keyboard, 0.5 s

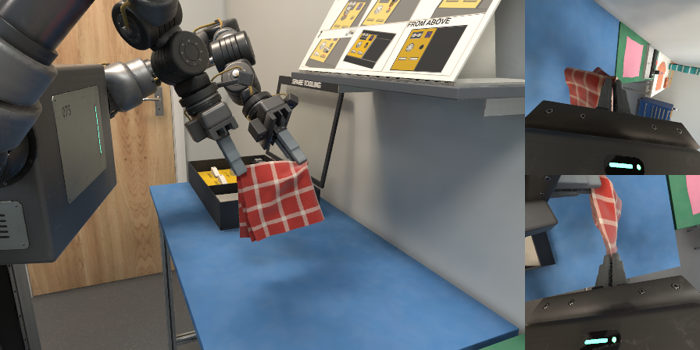R -42 192 663, 45 89 5, 34 -12 -93, 3. L 72 191 715, 55 64 -53, 13 -69 -71, 5. Base. Camera 434, 0 30 95, 100 -1 0

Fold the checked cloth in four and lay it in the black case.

R> x3 L> x1 B 0 0 3.8
